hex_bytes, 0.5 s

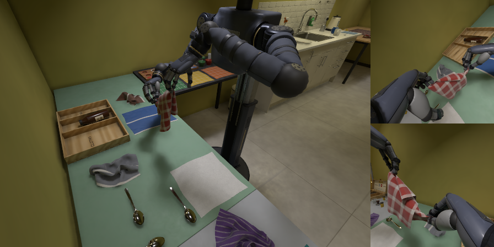R -139 459 781, 24 65 -72, -66 -43 -61, 0, tips 13 43 125, 20 51 126, 3 51 126, -12 47 122, -28 49 109. L -18 329 671, 0 100 0, 94 0 34, 67, tips 15 -6 124, 21 -88 126, 4 -87 125, -13 -88 122, -27 -89 109. Base. Camera 732, 1 61 79, 100 -2 0

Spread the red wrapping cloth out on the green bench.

8308206CB9614C0743FFF80080080080080080080080080080080080080080080078587C8EB7FF7FC92C4EC80080080080080080080E7F47FE800800800800800800800800800
